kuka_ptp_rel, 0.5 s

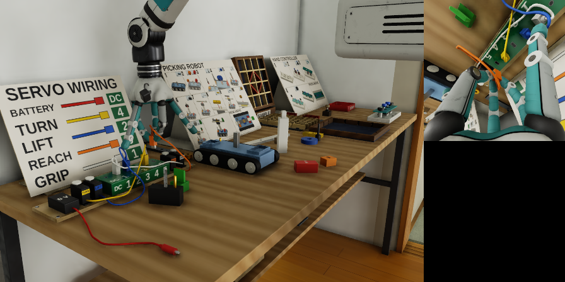R joints -16 66 68 -2 47 20, 689 175 105, -2 -4 -100, 100 -4 -2, 7, tips 0 -11 145, 95 -31 143, 8 14 147, -6 6 143, -98 -32 141. Torso joints 799. Base. Camera -129 661 342, 75 -61 -26, -64 -77 0

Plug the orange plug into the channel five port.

PTP_REL {A1 -0.21, A2 2.76, A3 -1.66, A4 -0.31, A5 -1.39, A6 1.27}
GRIP(0.5)
SET_thumb({thumb_x 0.0, thumb_y -0.8, thumb_z 0.9})
SET_index({index_x -0.9, index_y 0.5, index_z 0.6})
SET_middle({middle_x 0.5, middle_y 1.0, middle_z 1.0})
SET_ring({ring_x -1.3, ring_y 0.7, ring_z 1.2})
